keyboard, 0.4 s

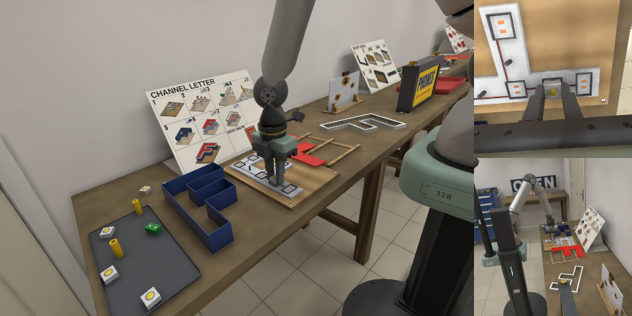R 61 329 526, 0 100 0, 62 0 -78, 23. Camera 1148, -6 44 89, 99 12 0

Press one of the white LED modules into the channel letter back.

> a1 f4 s1 x8
